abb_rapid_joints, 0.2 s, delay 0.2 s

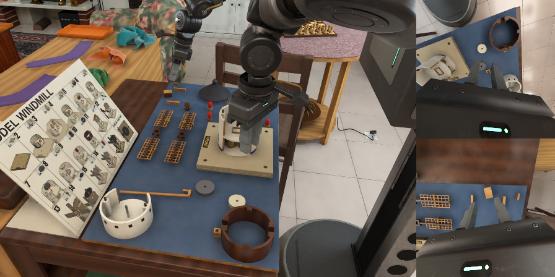R joints 95 18 -126 52 -47 17 -60, 747 -268 110, 30 8 -95, 25 -97 0, 40. L joints 126 36 -125 128 -63 15 -34, 431 262 236, 0 0 -100, 50 86 0, 25. Torso joints 755. Base. Camera 432 808 661, 13 -78 -61, -99 -17 1
T_ROB_R: MoveAbsJ [95.0,17.5,-126.1,51.5,-47.0,16.6,-59.9], vmax, fine, tool0;
T_ROB_R: g_MoveTo 39.6;
T_ROB_L: MoveAbsJ [125.6,36.5,-124.8,127.9,-63.4,15.0,-34.0], vmax, fine, tool0;
T_ROB_L: g_MoveTo 24.6;
Set_torso [754.8];
Set_base [0.0,0.0,0.0];

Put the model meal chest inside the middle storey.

T_ROB_R: MoveAbsJ [89.5,13.1,-128.2,39.3,-42.7,20.3,-62.5], vmax, fine, tool0;
T_ROB_L: MoveAbsJ [125.5,38.8,-125.6,127.8,-64.7,14.4,-36.7], vmax, fine, tool0;
